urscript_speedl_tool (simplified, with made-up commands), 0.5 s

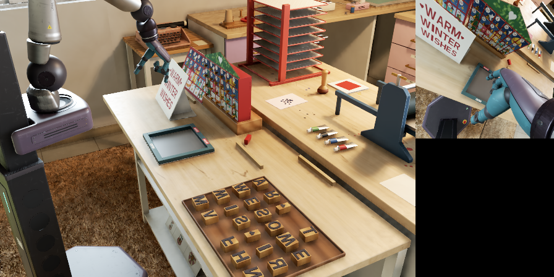R -217 537 1443, -40 91 -14, 86 43 28, 69, tips 15 -11 123, 15 104 124, 7 43 75, -10 40 66, -22 39 59. Base. Camera 788, -1 49 87, 100 3 0

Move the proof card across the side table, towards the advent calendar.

speedl(in_tool([-0.009, 0.001, -0.004, 0.01, 0.00, 0.00]), a=5)
rq_move(71)
set_thumb([0.000, 0.000, 0.000])
set_index([0.000, 0.000, 0.000])
set_middle([0.000, 0.000, 0.000])
set_ring([0.000, 0.000, 0.000])
set_little([0.000, 0.000, 0.000])
set_base([0.000, 0.000, 0.000])
